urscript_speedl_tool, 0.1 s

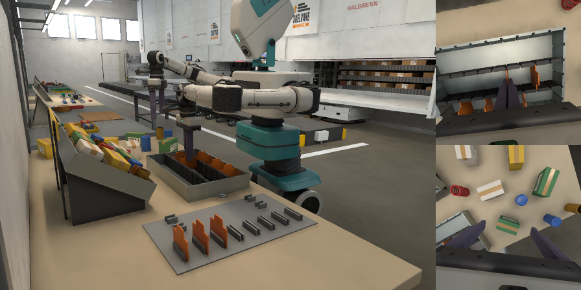R -284 222 1436, 0 100 0, 9 0 100, 128. L -112 350 1148, 0 100 0, -51 0 86, 2. Base. Camera 1259, 0 25 97, 100 -1 0

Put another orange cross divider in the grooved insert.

speedl(in_tool([0.000, 0.000, 0.000, 0.00, 0.00, 0.00]), a=5) # right
rq_move(0) # right
speedl(in_tool([0.000, 0.001, 0.046, 0.00, 0.00, 0.00]), a=5) # left
rq_move(255) # left
set_base([0.000, 0.000, 0.00])
